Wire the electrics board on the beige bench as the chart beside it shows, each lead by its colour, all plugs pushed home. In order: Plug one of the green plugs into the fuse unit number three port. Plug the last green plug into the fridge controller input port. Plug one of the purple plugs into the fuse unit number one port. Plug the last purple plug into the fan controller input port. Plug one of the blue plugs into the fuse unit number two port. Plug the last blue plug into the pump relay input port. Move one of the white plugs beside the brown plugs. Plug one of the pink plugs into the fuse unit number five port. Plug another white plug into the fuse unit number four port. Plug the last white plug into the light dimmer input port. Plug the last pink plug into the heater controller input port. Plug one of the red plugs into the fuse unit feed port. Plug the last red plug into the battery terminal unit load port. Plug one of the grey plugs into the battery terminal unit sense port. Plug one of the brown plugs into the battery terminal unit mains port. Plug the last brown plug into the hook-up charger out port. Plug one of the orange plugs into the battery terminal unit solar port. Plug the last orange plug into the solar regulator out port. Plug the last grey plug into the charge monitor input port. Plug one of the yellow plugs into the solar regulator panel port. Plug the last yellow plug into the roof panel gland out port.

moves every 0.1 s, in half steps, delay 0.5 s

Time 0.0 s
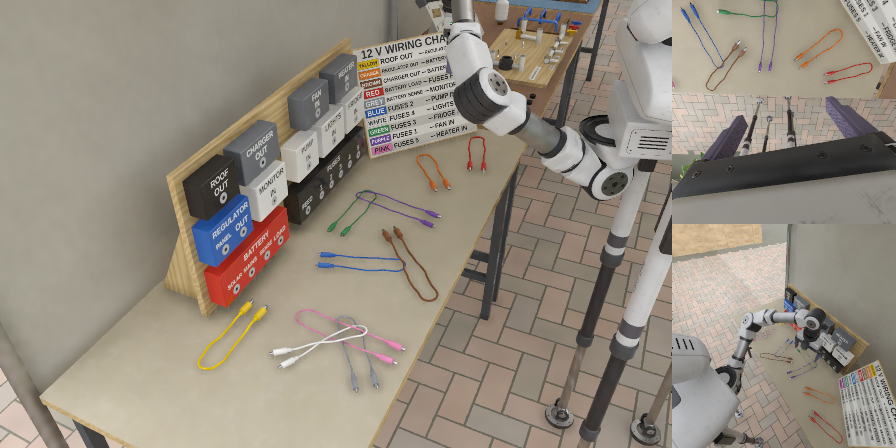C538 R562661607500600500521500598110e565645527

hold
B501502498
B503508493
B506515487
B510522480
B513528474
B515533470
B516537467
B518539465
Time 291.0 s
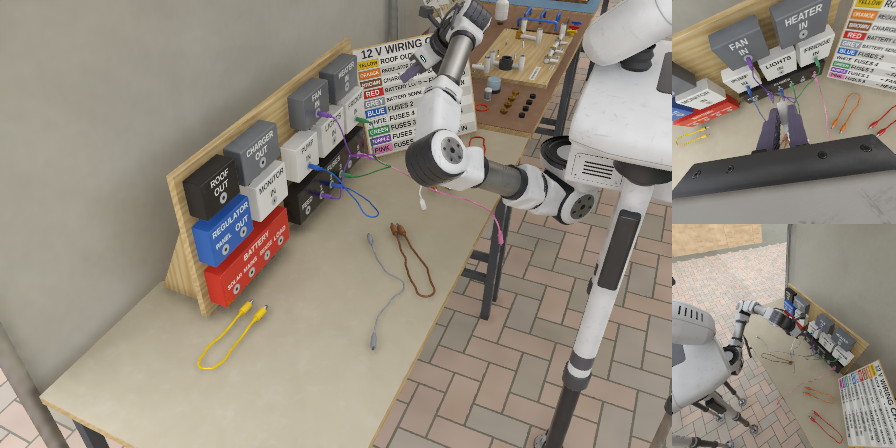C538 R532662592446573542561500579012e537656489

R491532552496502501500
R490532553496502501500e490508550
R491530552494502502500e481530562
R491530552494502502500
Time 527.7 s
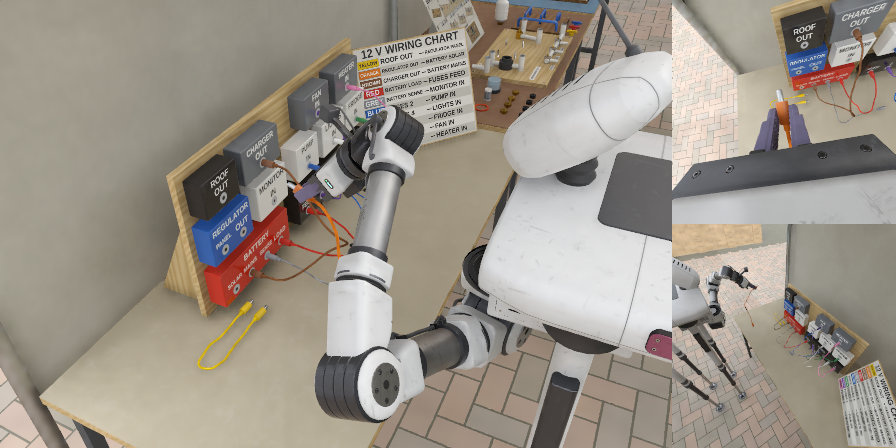C538 R477657463434567534546500589016e499663368

hold
hold
hold
R490502493500498500500
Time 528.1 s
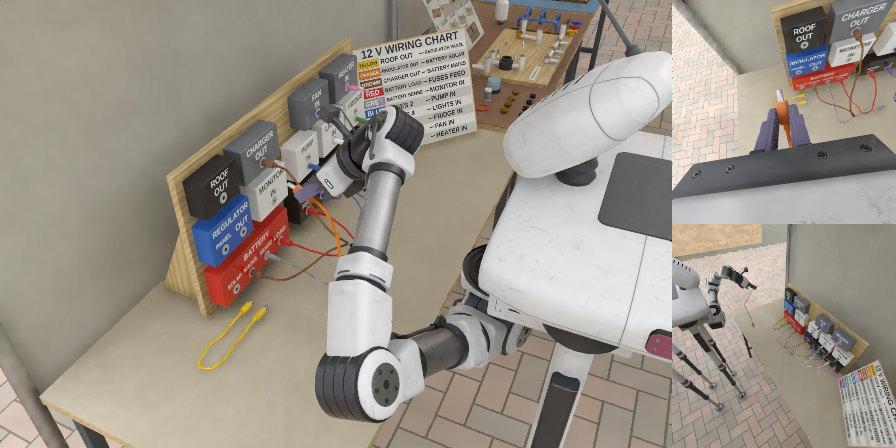C538 R477657463434567534546500589016e499663368

R476504485
R462506476499496498500
R452506469499494498500e520510477
R446506468500492497500e533500470
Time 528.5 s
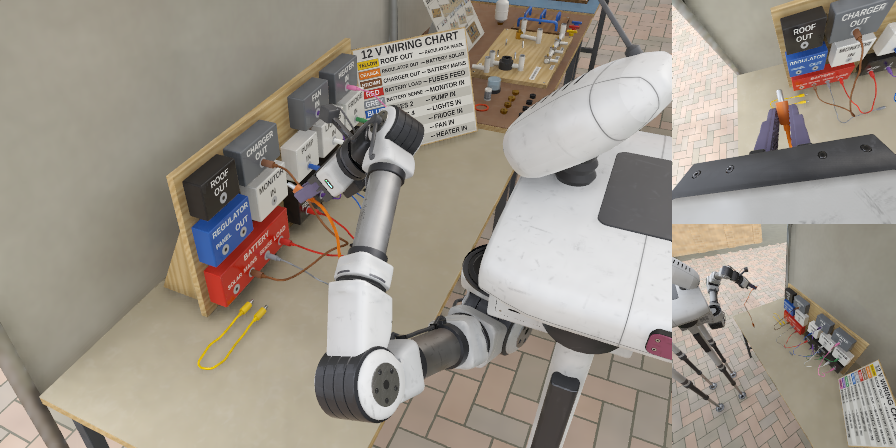C538 R477657463434567534546500589016e499663368

R445508466499492498500
R448508467499494498500
R449510468499494498500
R448506467499492498500
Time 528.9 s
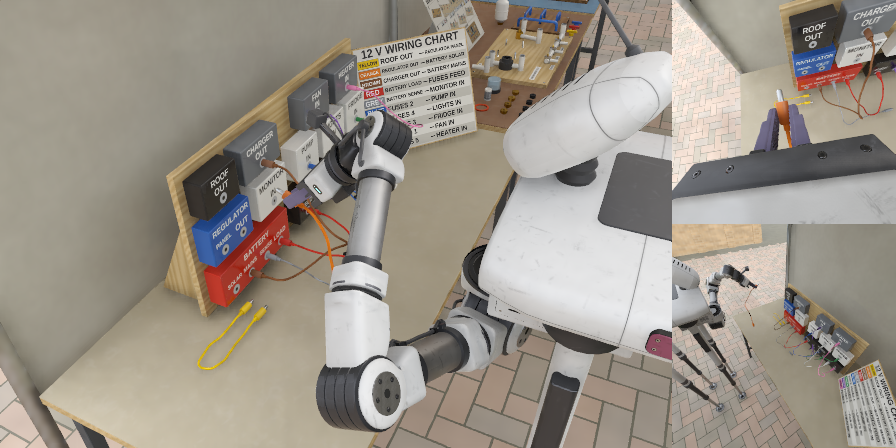C538 R471658460434568532544500590016e500666366

R446504465499492498500
R445504466500494497500
R447510470500494497500
R455522476498494497500
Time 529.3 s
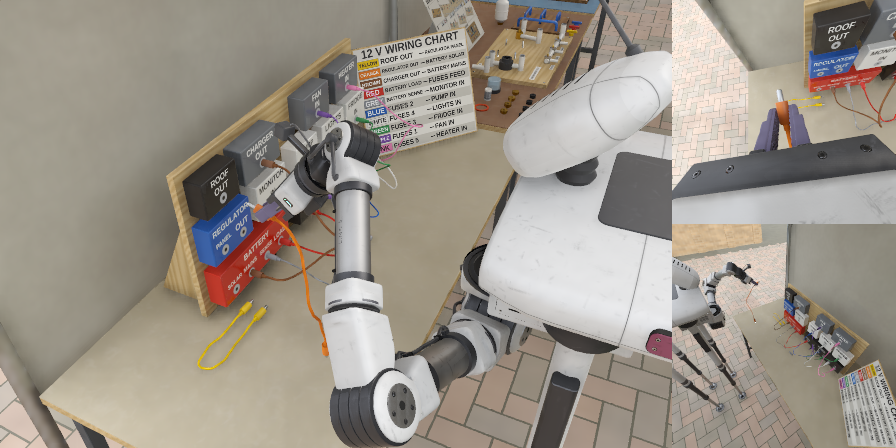C538 R459659453433569528539500592016e504668361

R462536483496496495500
R468546487498498494500
R473554490500500493500
R477558492497500492500
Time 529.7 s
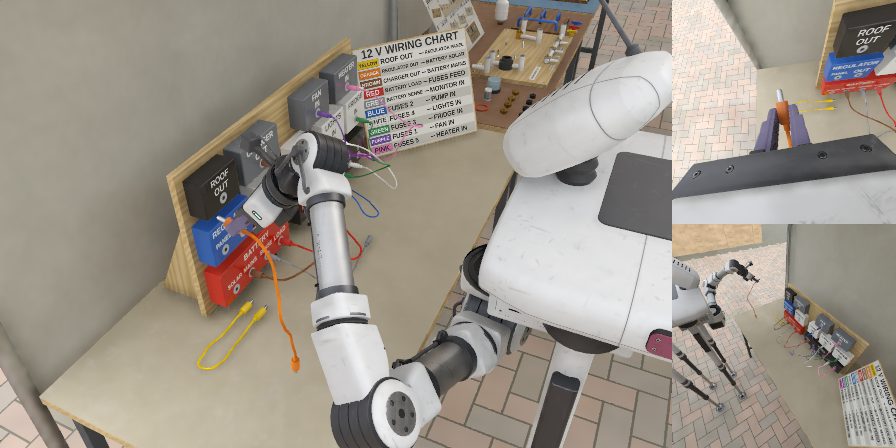C538 R447661446434571525535500594016e504671360

R479558498497500492500
R490558510500500493500
R501558522500502493500
R509556528500502493500
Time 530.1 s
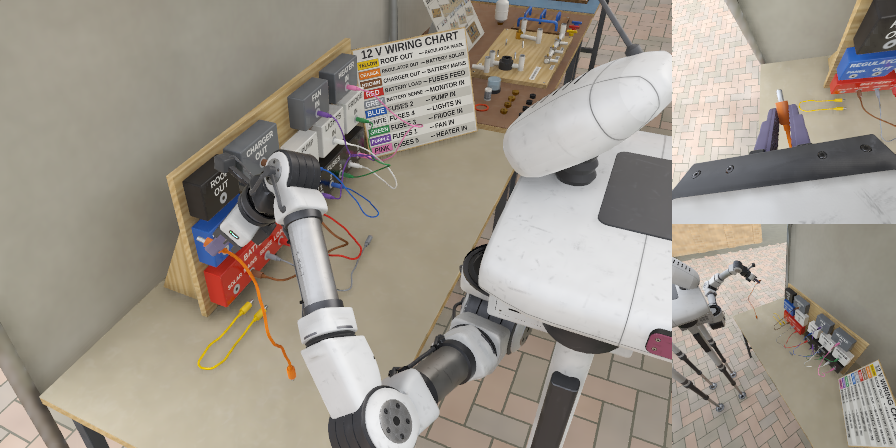C538 R439669442436574522532500595016e503675359

R511554532501502492500
R511556532501502492500
R510556530500502493500
R510556530500502493500e483528510
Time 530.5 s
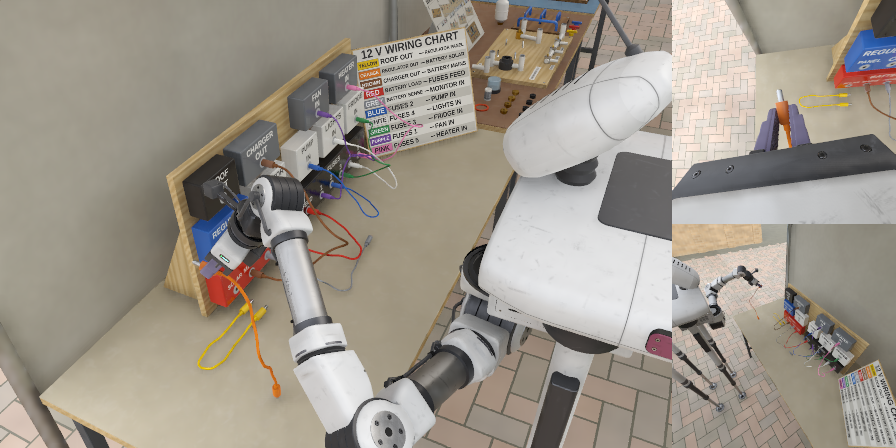C538 R436682443440577521532499595016e502681358

R511554532501502492500
R511554532502502493500
R512552533501504494500
R514552535501504494500
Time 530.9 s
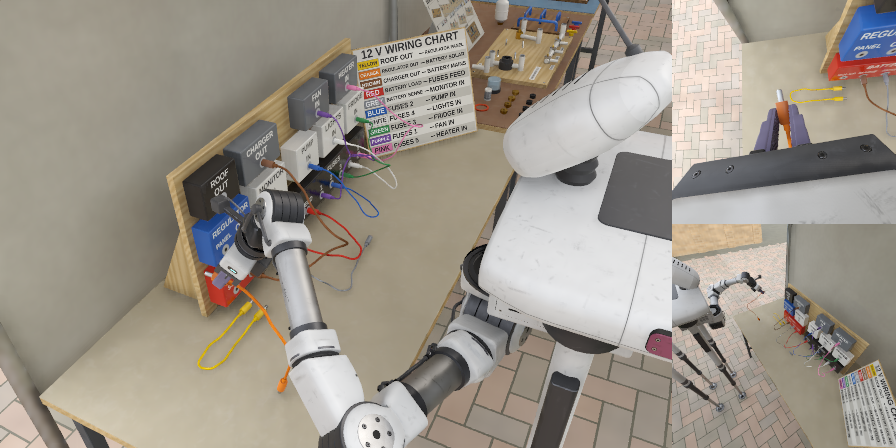C538 R438694450445580522534497594016e499685360

R514552535502502493500
R515550536502504493500
R514548539502504496500
R514548539502504496500
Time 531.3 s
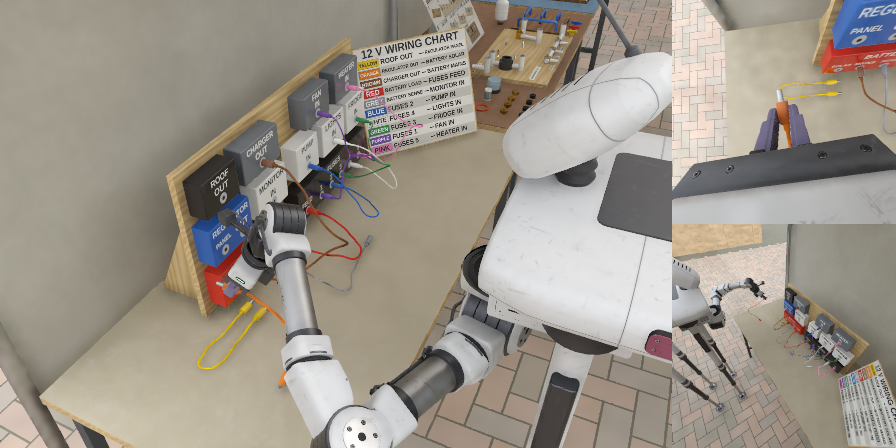C538 R440706456449583523535495594016e496690362

R513546538504504495500
R515546536504504495500
R515546536502504496500e482530523
R513548538502504496500
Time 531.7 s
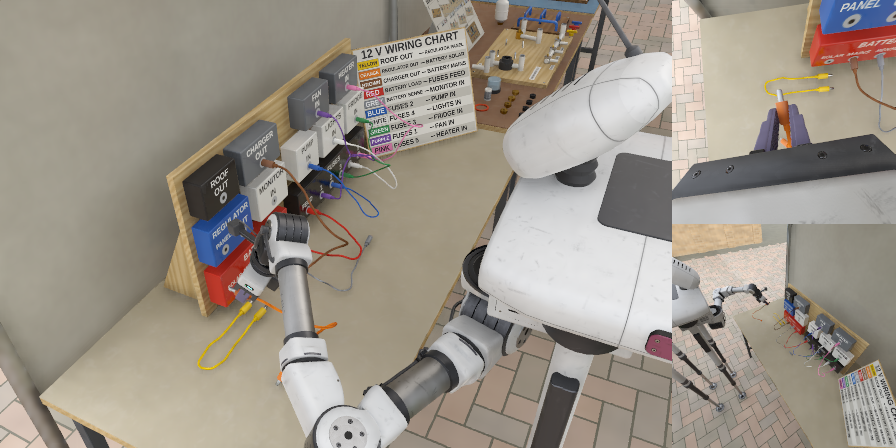C538 R443717464454585526537492592016e492695366

R512548539504504495500
R512546539502504496500
R512548539502504496500
R508550541
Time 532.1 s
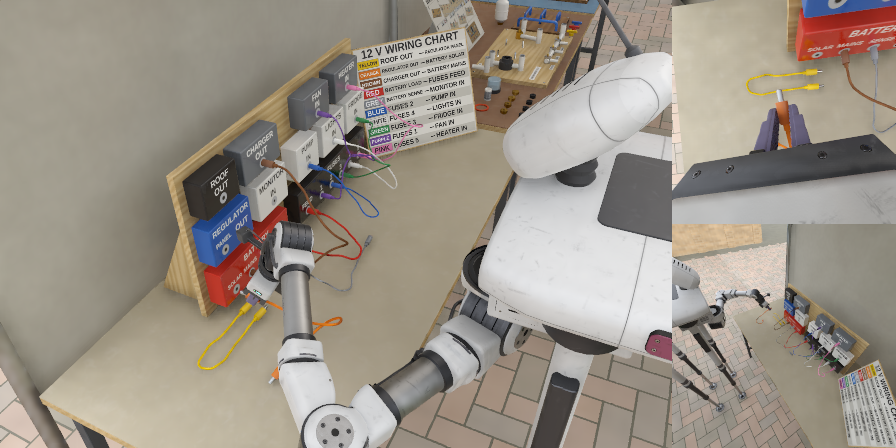C538 R446727472457586529540489591016e489700369

R504548542500504500500
R501544542500504500500
R497542542
R486536545500502500500e483522540
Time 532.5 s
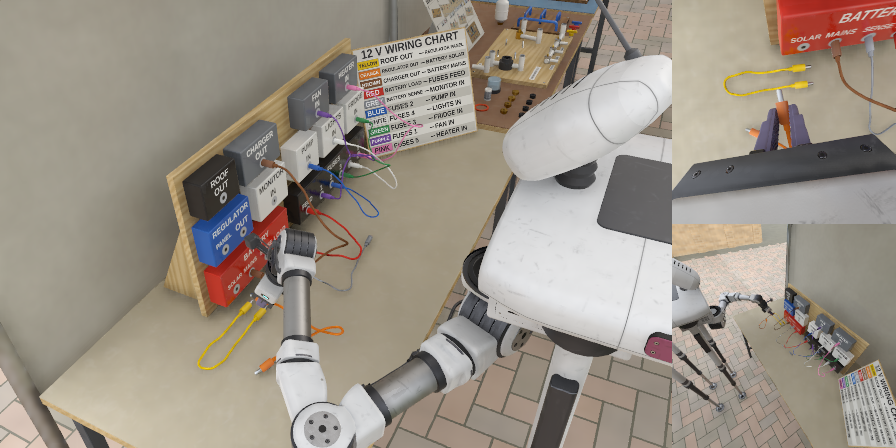C538 R449738481461587531542487590016e485706375

R478530544
R476522535
R479514526
R488504514
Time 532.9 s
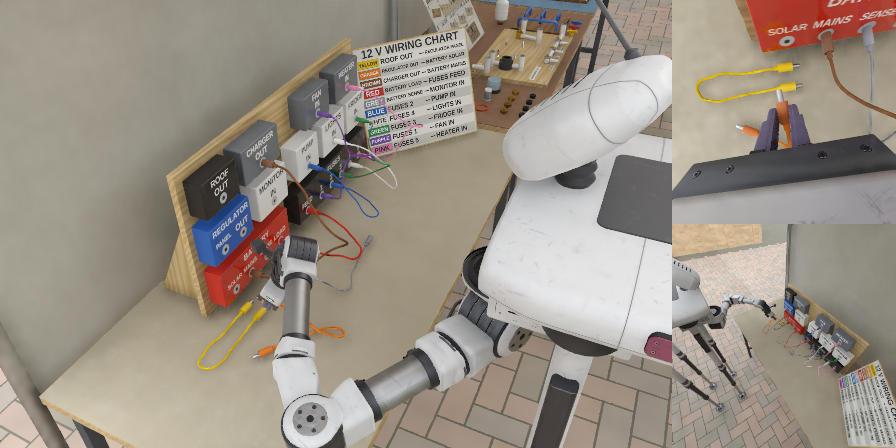C538 R450749491463587532544486589016e480711383

R496500505
hold
hold
R500500500
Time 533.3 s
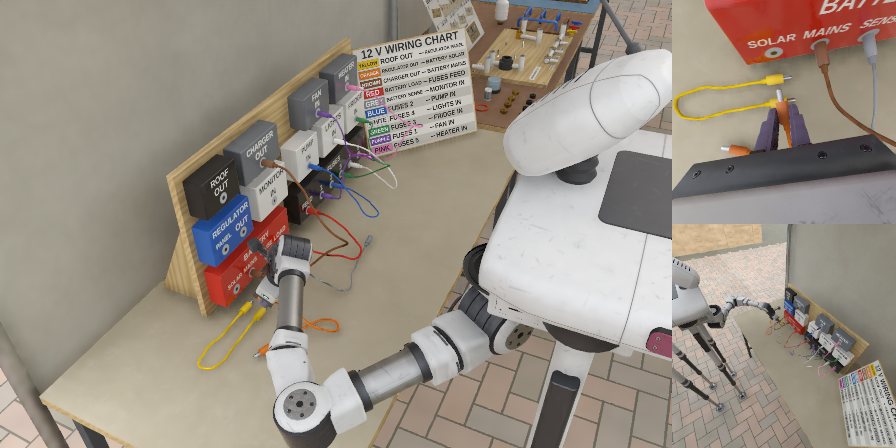C538 R446754498463587532545486588016e478713390

R496500501
R494502502499502498500
R492502503
R491500504500500497500
R491500504499500496500
R491502504
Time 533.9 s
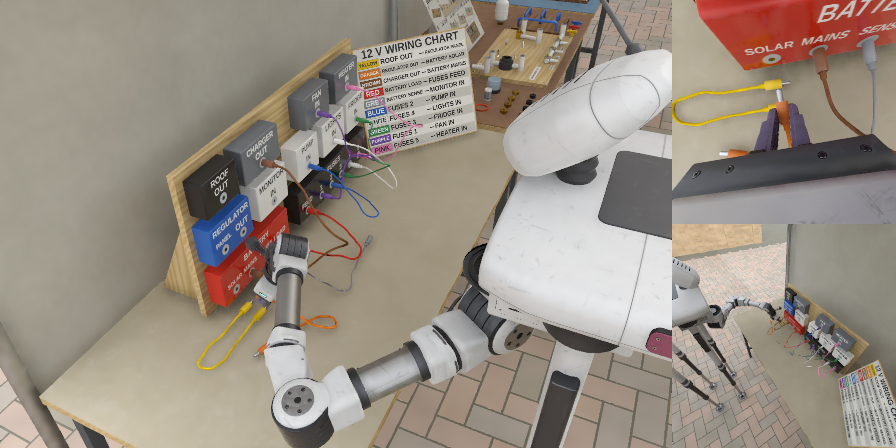C538 R444754500463587532545486588016e477713392

R490502503499500498500
R491500504499500498500
R491500504499500498500
R491500504498500497500
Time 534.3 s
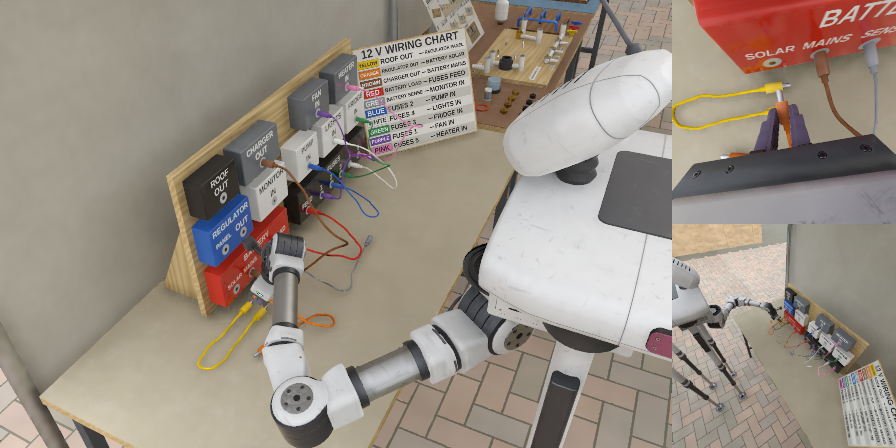C538 R443755500464588532545486588016e476713393

R491500504
R488500504500502497500
R489500506500502497500
R491500504
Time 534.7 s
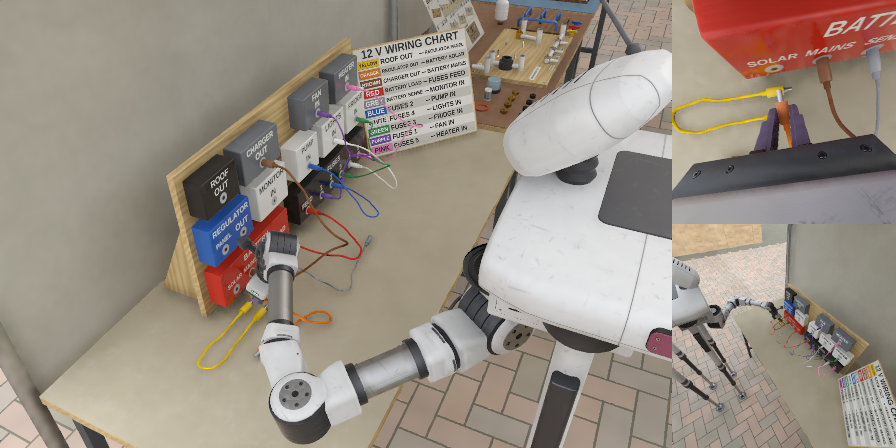C538 R441755501466589531545486588016e476713394

R491500504499500498500
R495500504
hold
hold
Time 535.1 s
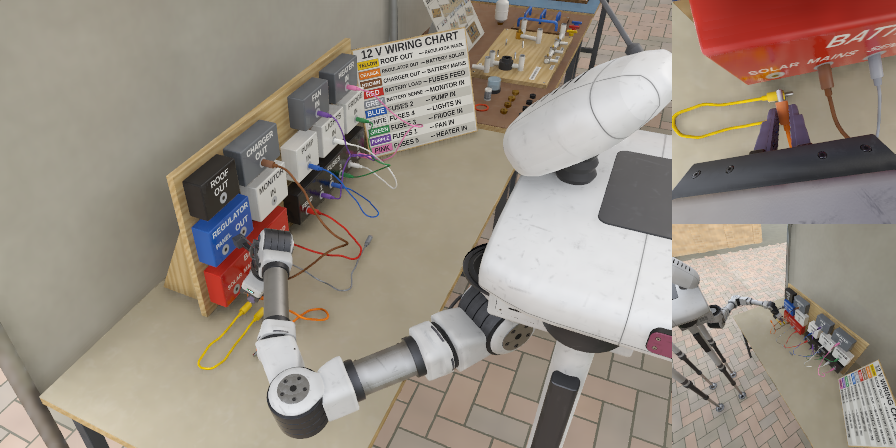C538 R439755502468590531545486588016e475712396

hold
hold
hold
hold
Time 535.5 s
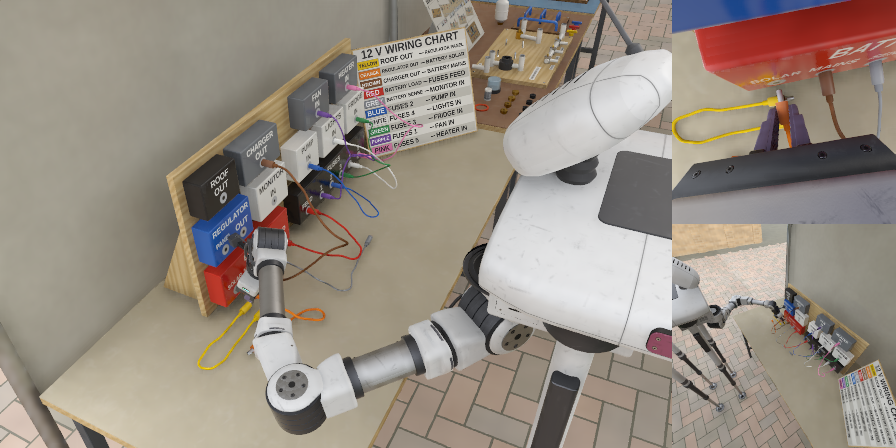C538 R437755503469590530545486588016e474712398

hold
R498500501
R496500501
R496500501499500498500
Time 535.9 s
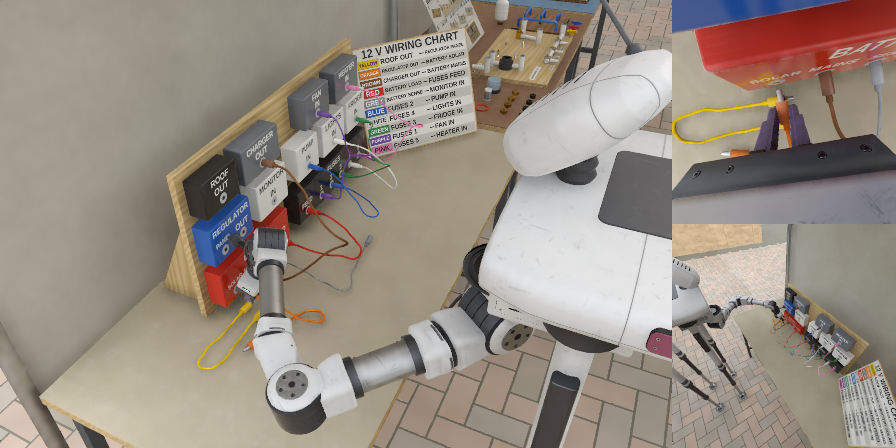C538 R437755503469590530545486588016e474712398

R496498501
R497498502
R497500502
R496500501
R496500501
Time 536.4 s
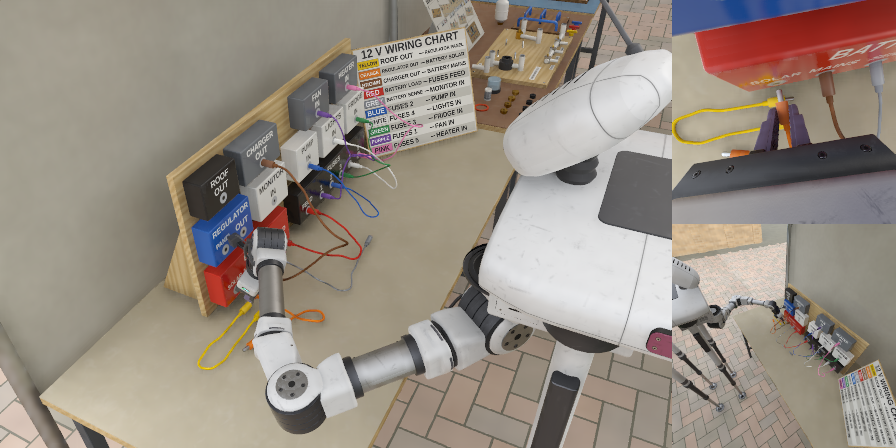C538 R437755503469590530545486588016e474712398

R496500501
R497500502
R497500502
hold
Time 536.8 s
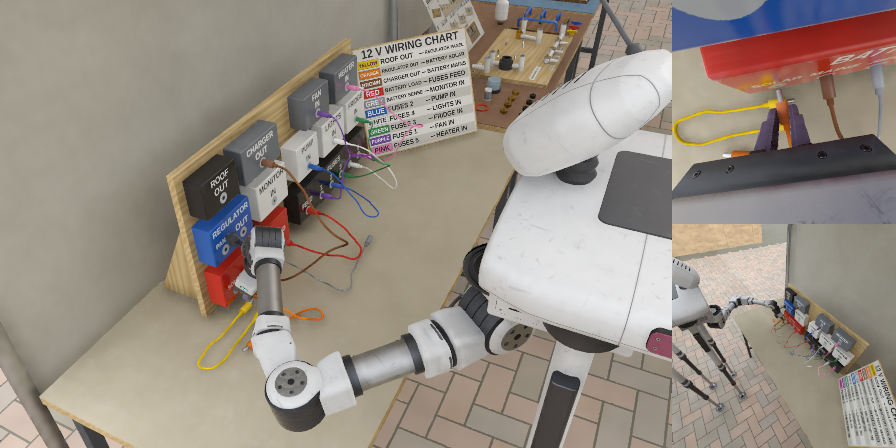C538 R436755504470591530545486588016e474711399

hold
R498500501
hold
R500500500
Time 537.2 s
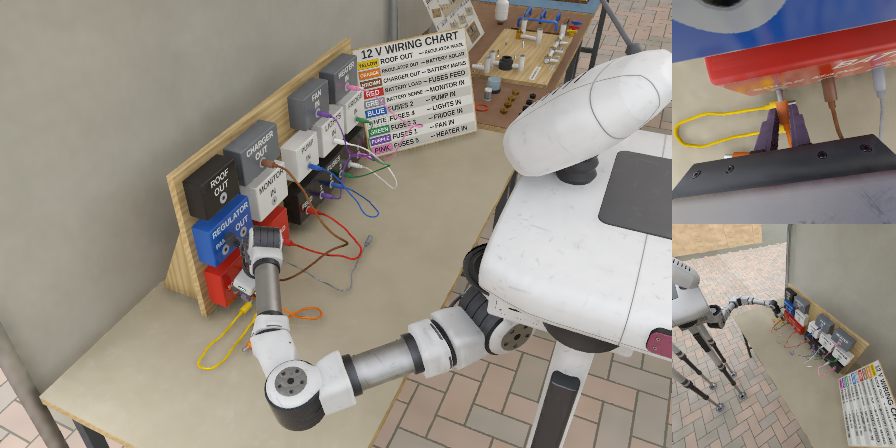C538 R435755504470591530545486588016e474711399

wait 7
R502498499
hold
R500498500
R498500501
hold
R498500501
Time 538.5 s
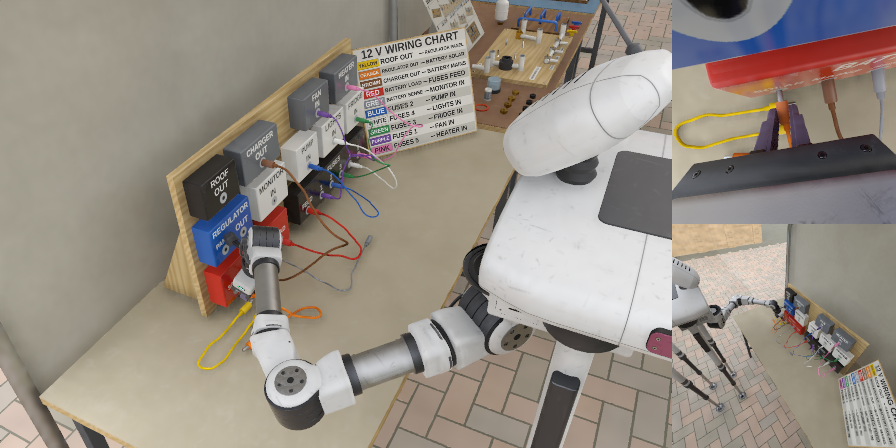C538 R435755504470590530545486588016e474711399

hold
R497498502
hold
R498500501
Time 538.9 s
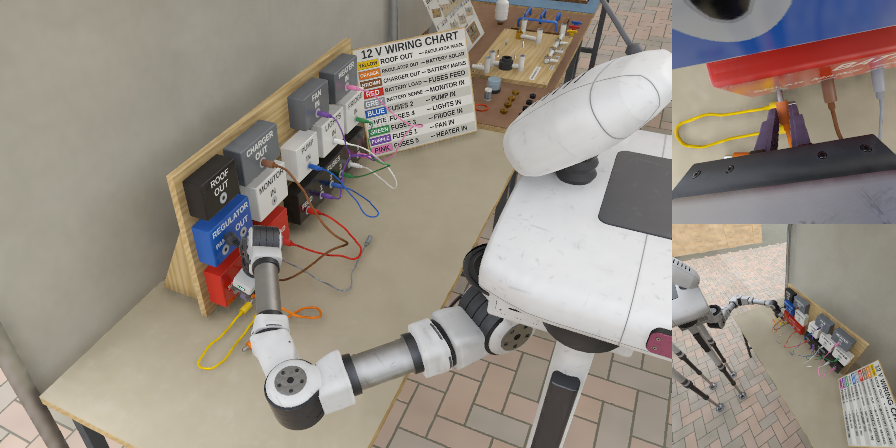C538 R434755504470591530545486588016e474711399

R498500501
R496500501
hold
R496500501
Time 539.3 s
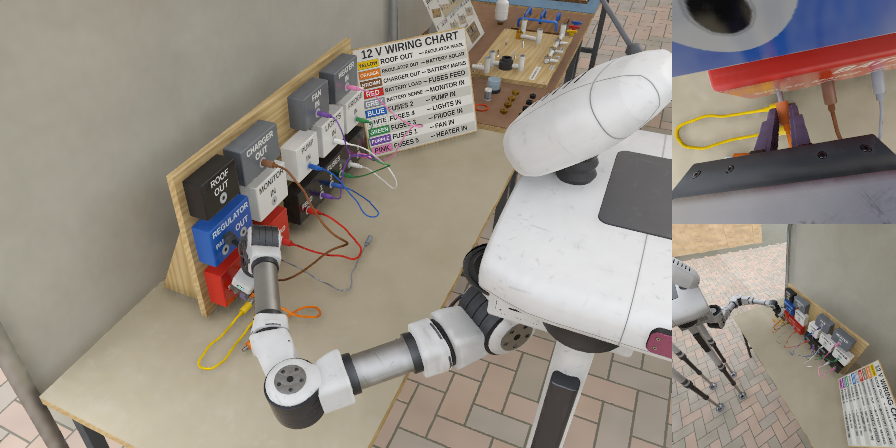C538 R434755505470591530545486588016e473711400

hold
R500500500
hold
hold
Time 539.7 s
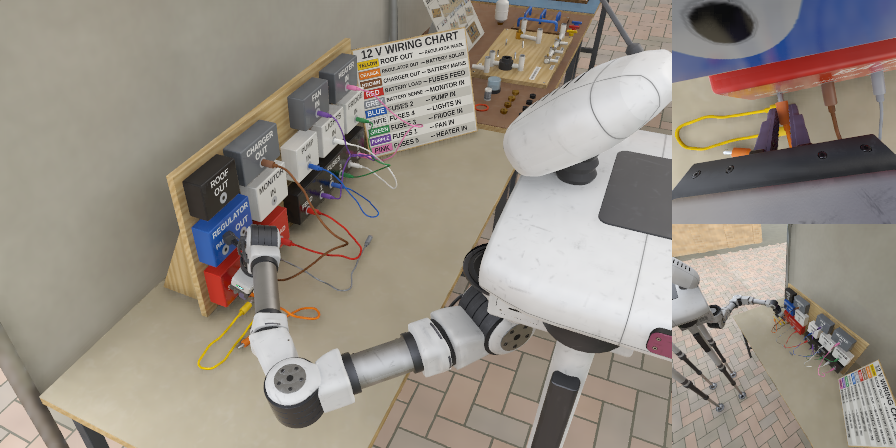C538 R434755505470591530545486588016e473711400

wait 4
R496500501
R492500503
R489500506
R489500506
R492500503
R492500503
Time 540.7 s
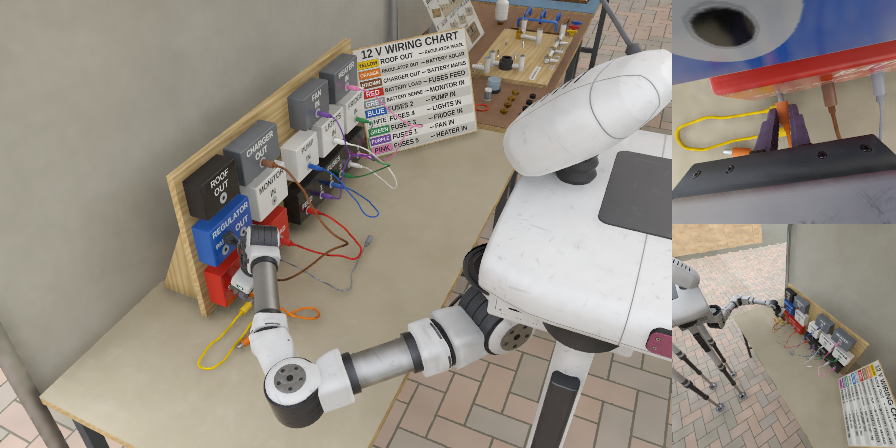C538 R434755505470590530545486588016e473711400

R491500504
hold
R491500504
R489500506
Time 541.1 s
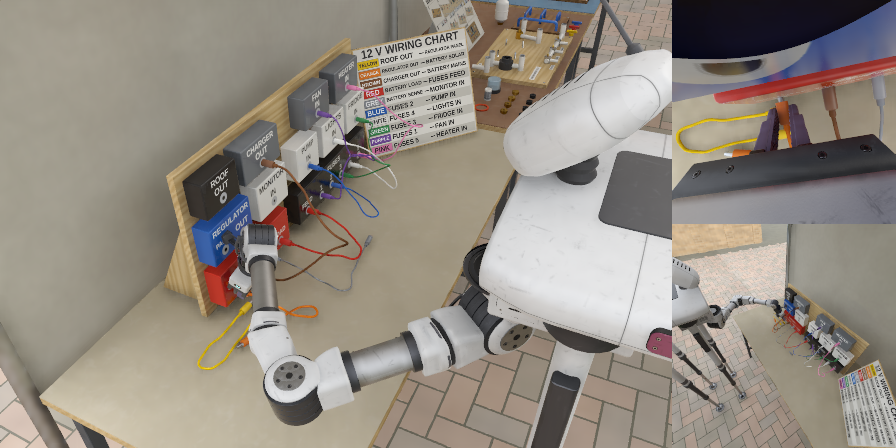C538 R432755505470591530545486588016e473710401

hold
R491500504
R491500504
R491500504
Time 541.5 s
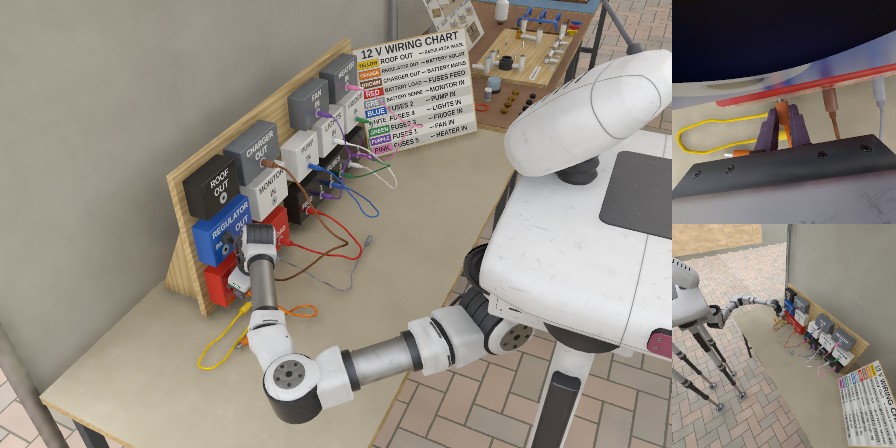C538 R432755506471591529545486588015e473710402

R491500504
R491500504
R491500504
R488500504
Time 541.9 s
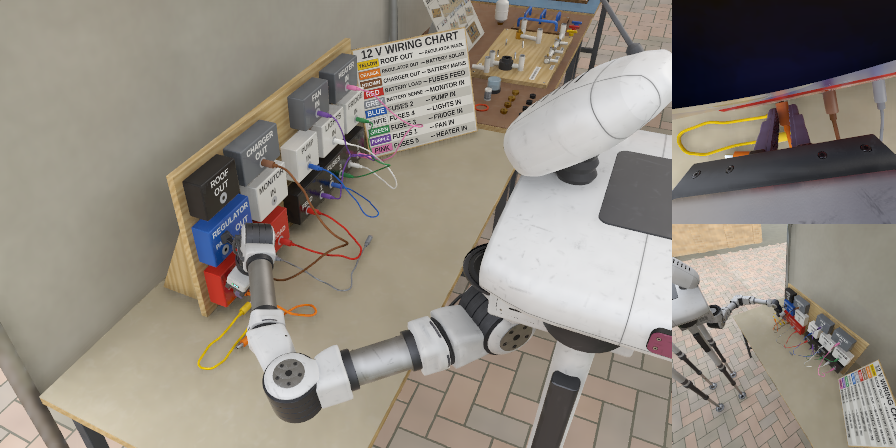C538 R431755506471591530545486588015e473710402

hold
hold
hold
hold
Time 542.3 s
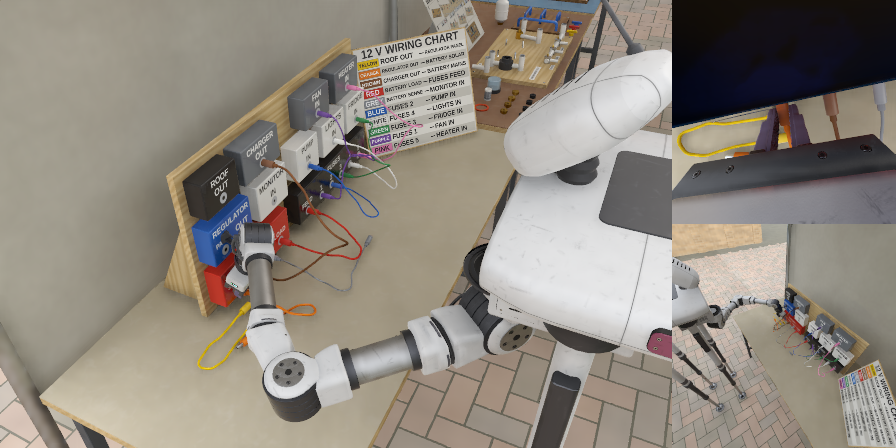C538 R431755506471591529545486588016e472710402

R494500502
R497500500
R502500499
R505500496
R506500495
hold
R505500496
R503500498
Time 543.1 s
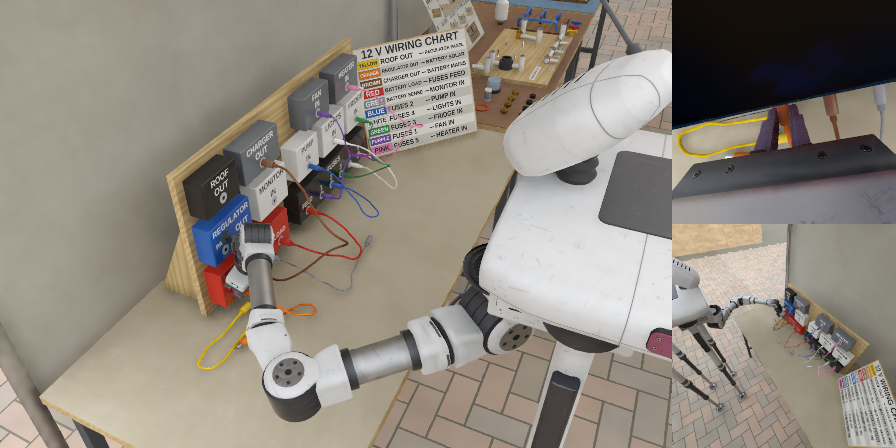C538 R431755506471591530545486588016e472710402

hold
hold
R502500499
hold
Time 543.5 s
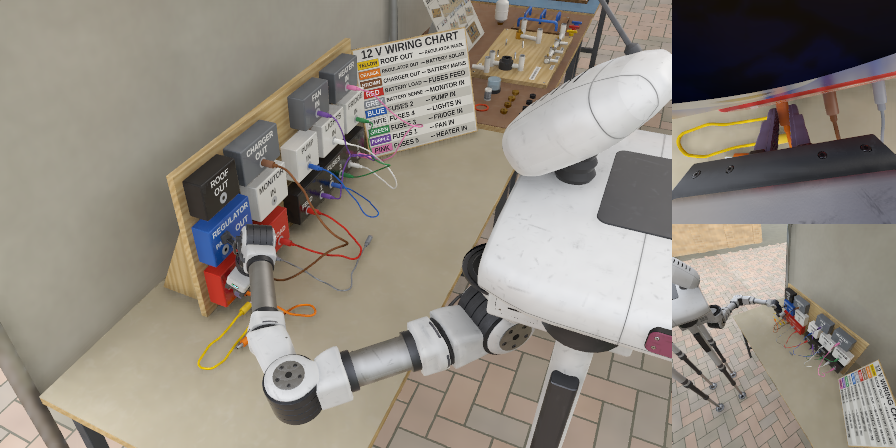C538 R431755506469590531545485588015e473710401

hold
hold
R503500498
hold
hold
R500500500500500500500
hold
hold
hold
R500500500500500500514
R500500500500500500512
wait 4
R503496498
R513482490499500498500
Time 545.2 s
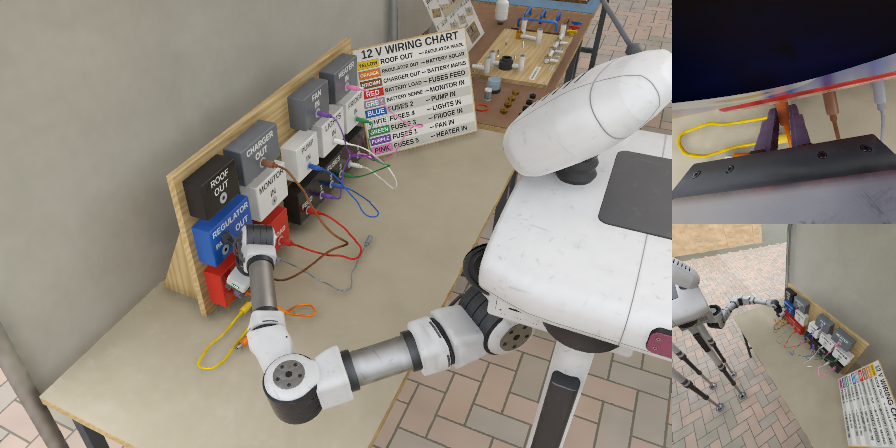C538 R431755506470590530545486588015e473710401

R523466480499498498500
R532454469497492500500
R534448459493484498493
R535452456491476494500
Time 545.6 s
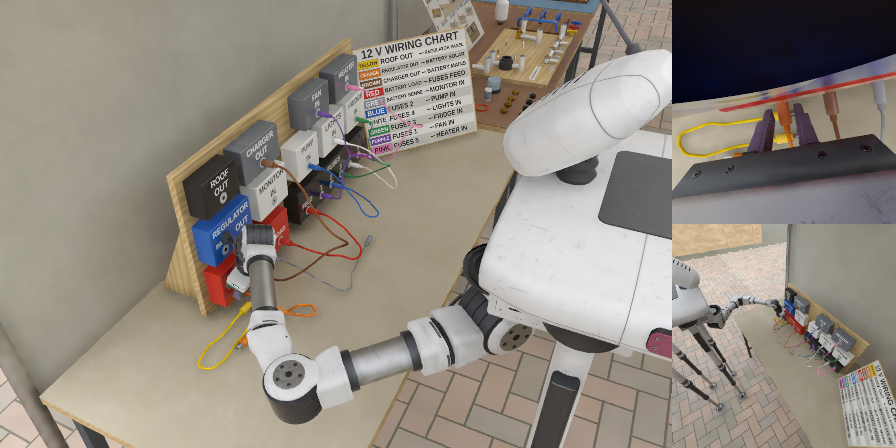C538 R431755506470590530545486588027e473710401

R530462457491470494500
R526470461492468493500
R518480467494468495500e500488500
R509496478495468496500
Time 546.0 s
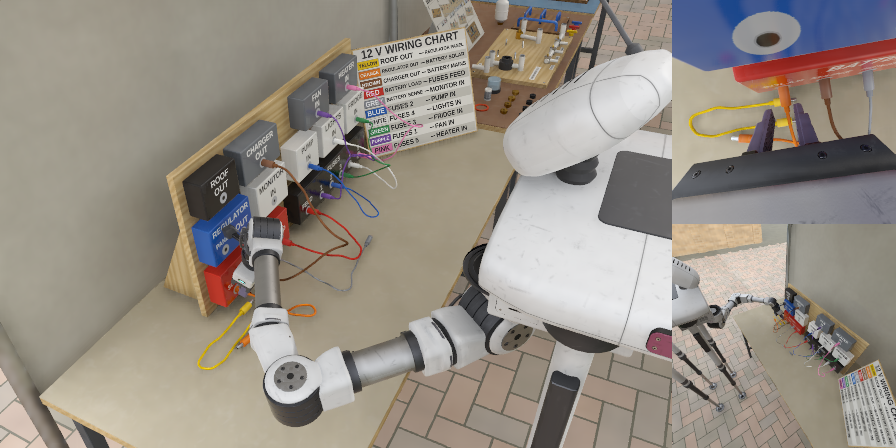C538 R437745500469591526540487591027e474704397

R500508487496468495500
R496510491496466495500
R497508492498466497500
R498510491498468497500
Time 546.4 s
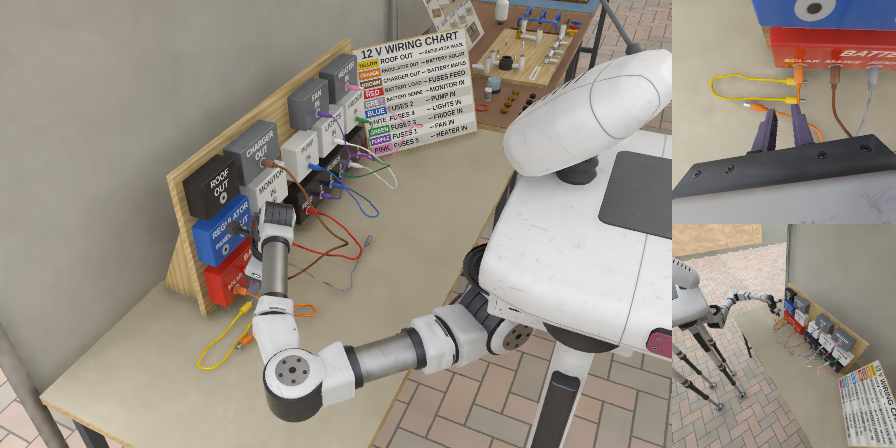C538 R442739492468594515520491598020e474699395

R497512490498468497500
R497510492498468497500
R498510491498468497500e494480515
R497508490498468497500
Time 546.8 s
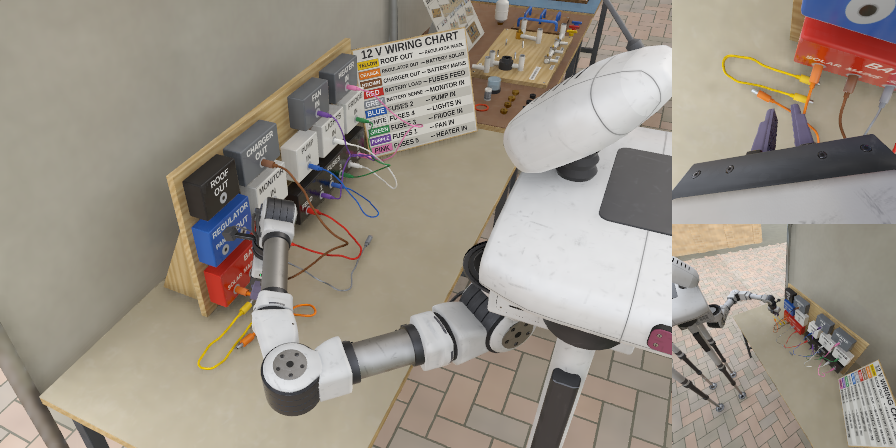C538 R443740489468595505495493600020e473698397

R497508490499468496500
R497510490499466496500
R497512490499466496500
R497512490499468496500
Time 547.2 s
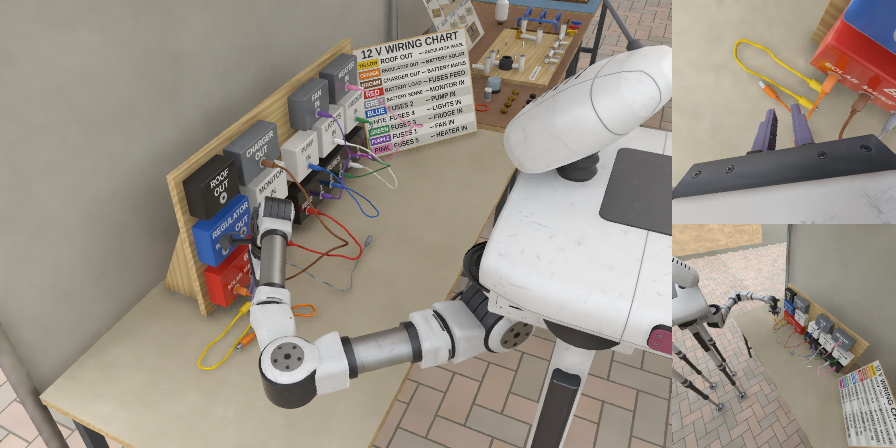C538 R442742487471595496471495596020e472698400

R498512491499468496500
R498512491499468496500
R498510491500470497500
R497508492500476497500e503428500
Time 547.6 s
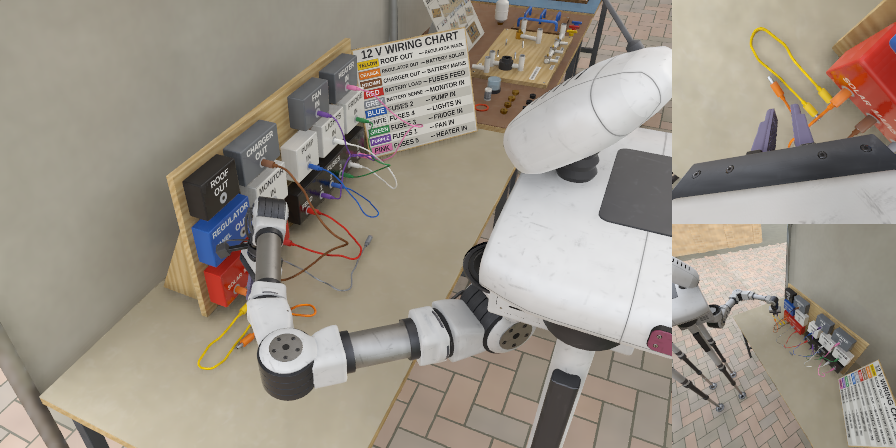C538 R442744485475596488448498586020e471696403

R498504494500484497500
R499498496500490500500
hold
hold
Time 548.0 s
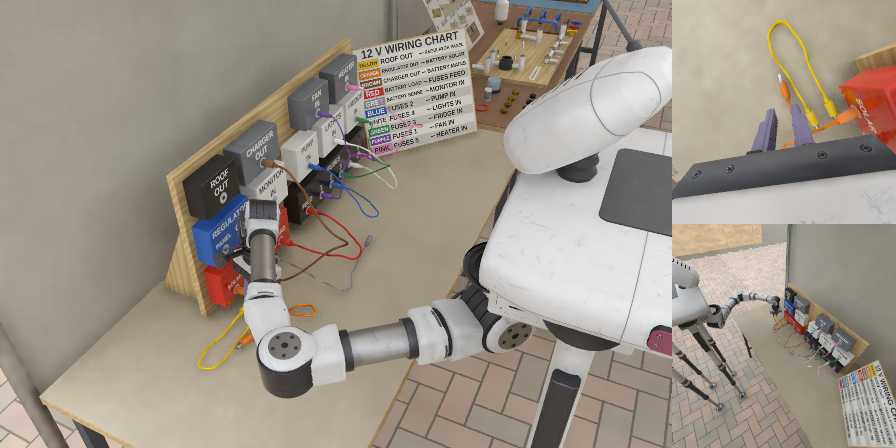C538 R441747483482597483429500571020e471698405

hold
R500500500500502500492
R500506503
R500510503
